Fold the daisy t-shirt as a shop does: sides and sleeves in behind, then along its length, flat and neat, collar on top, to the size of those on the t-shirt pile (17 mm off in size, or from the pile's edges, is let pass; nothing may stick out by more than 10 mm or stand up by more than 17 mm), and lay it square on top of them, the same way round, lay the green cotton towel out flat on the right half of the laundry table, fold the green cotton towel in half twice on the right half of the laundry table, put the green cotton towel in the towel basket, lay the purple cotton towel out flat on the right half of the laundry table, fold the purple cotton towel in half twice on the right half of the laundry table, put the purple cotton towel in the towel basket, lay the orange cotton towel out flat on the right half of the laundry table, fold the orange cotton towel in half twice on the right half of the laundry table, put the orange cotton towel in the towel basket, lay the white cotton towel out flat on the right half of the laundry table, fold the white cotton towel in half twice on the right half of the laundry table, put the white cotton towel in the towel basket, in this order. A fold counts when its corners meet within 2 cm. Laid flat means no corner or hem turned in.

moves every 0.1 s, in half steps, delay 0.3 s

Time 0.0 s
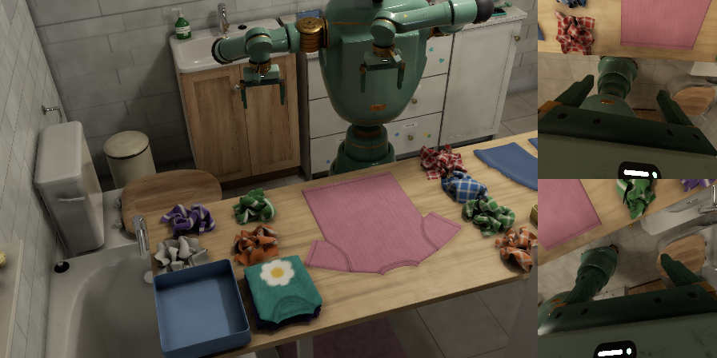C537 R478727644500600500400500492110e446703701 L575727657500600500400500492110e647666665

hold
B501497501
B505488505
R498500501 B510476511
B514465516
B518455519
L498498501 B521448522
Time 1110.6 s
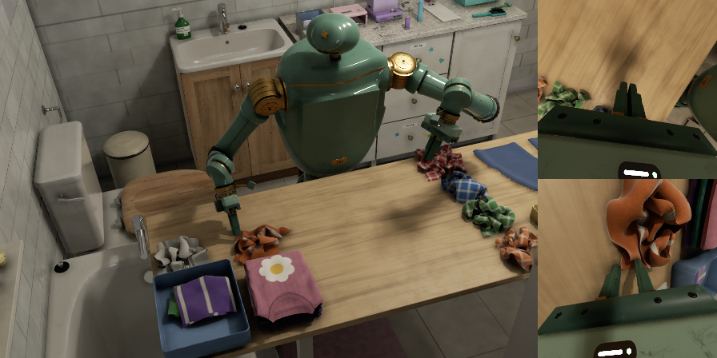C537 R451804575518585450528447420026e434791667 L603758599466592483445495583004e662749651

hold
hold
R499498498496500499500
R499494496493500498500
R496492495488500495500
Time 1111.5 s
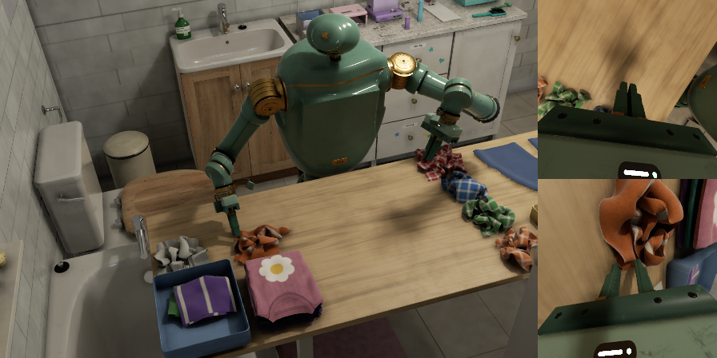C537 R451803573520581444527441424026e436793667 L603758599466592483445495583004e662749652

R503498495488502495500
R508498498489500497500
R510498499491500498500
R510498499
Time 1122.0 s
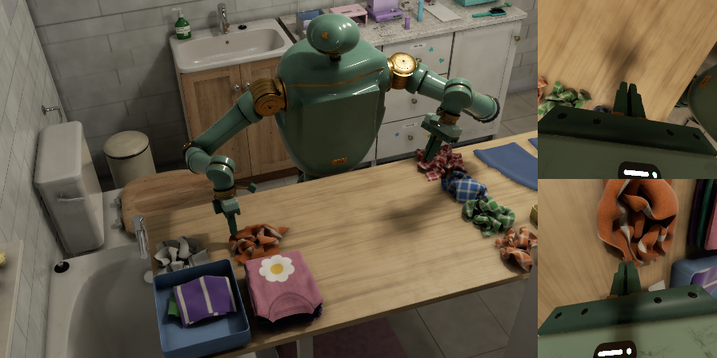C537 R450798570509596474532473409002e416771646 L603758599466592483445495583004e662749651

R510438499493498496500
R511438501493500496497e489470489
R511436503493500498500e487470489
R509436504491500498500
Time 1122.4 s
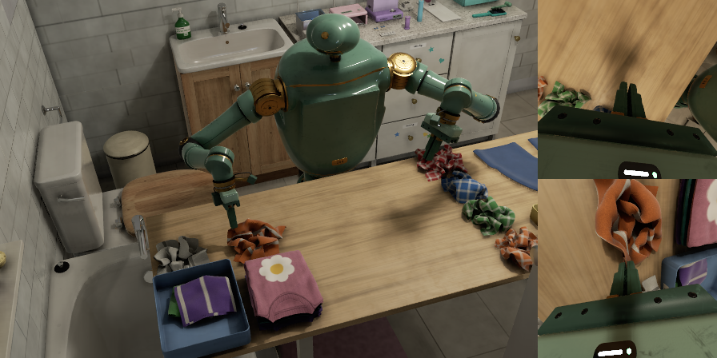C537 R451788570510595470531468410002e413766644 L603758599466592483445495583004e662749651

R513432503491500496505
R519424501488500495500
R523418502488500495500
R527416501488500495500
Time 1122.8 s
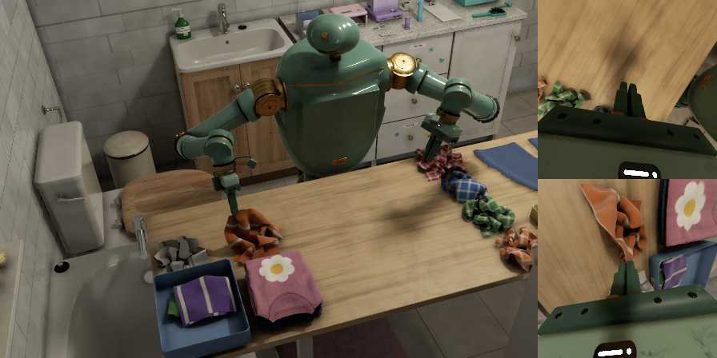C537 R453775570512593464531462413002e410759642 L603758599465592483445495583004e662749651

R531420498490498494500
R537424498490498494500
R539424499488500495500
R541422499488500495500
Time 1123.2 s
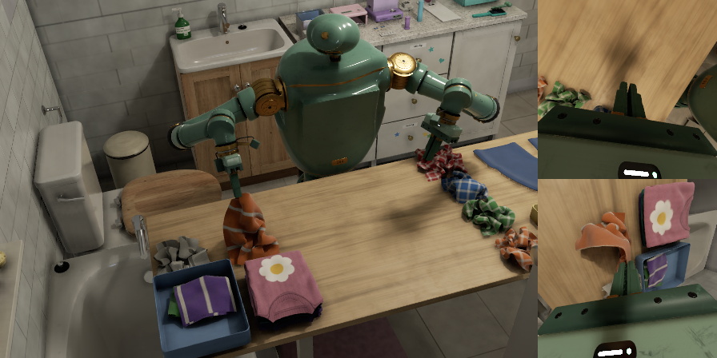C537 R458758570514589457529454416002e407747639 L603758599466592483445495583004e662749651

R546420500490500494500
R549422499490500494500
R553426498491498496500
R553430496491498496500
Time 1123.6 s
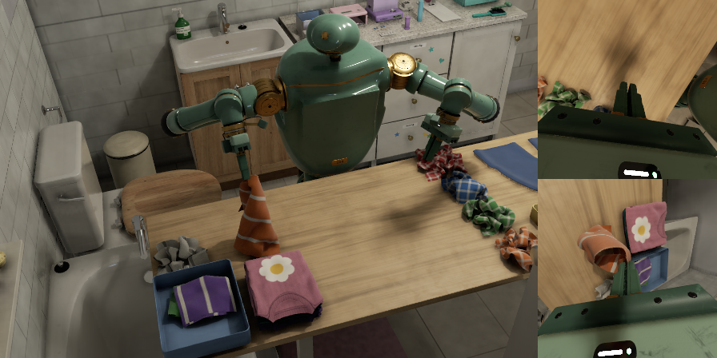C537 R466741570517585450528447420002e406730635 L603758599466592483445495583004e662749651

R555432497490500494500
R560432498490500494500
R562434497491498496500
R563438497491498496500
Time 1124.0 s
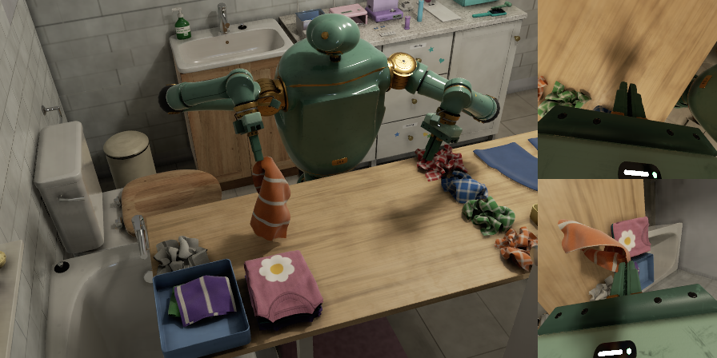C537 R477726569519581445527442423002e409708634 L603758599466592483445495583004e662749651

R567444496491500496500
R569450493491500496500
R568456491493500496500
R566464490e550454484
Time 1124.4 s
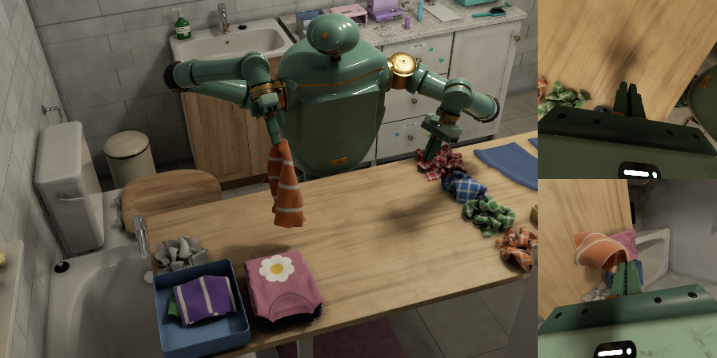C537 R490712568521577440526436427002e417689634 L603758599466592483445495583004e662749651

R566468490495498497500
R568470491
R568472491
R568476489495500497500e556474476
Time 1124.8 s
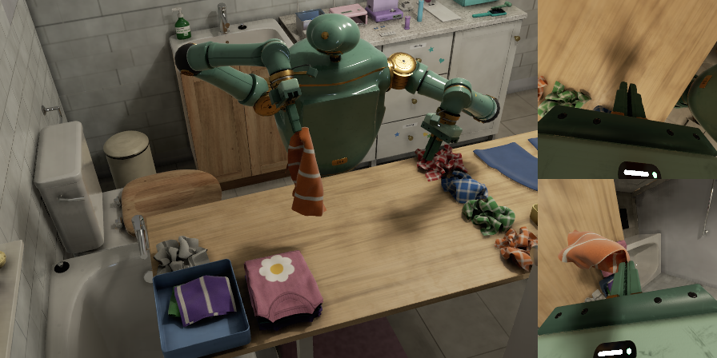C537 R505703567522574437524433430002e429676633 L603758599466592483445495583004e662749651

R568482489e552488463
R566488490e550496455
R554490491498500499500e539502460
R536494494e526506468
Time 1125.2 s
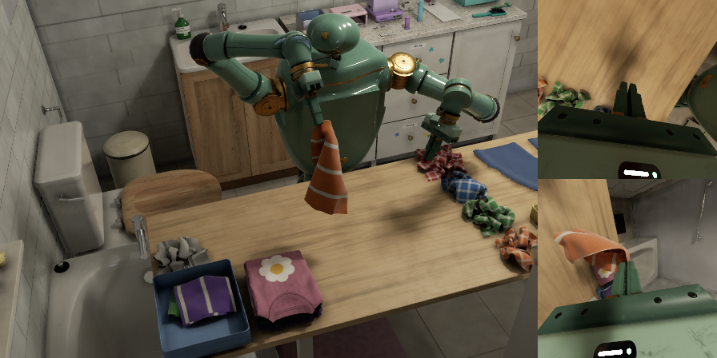C537 R520697564523572435524431432002e441668629 L603758599466592483445495583004e662749651

R516496498e510506483
hold
hold
hold
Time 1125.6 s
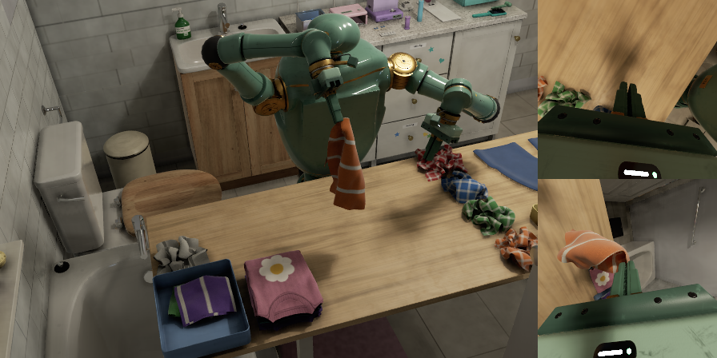C537 R531695562523571434524430432002e450668621 L603758599466592483445495583004e662749651

hold
hold
hold
hold
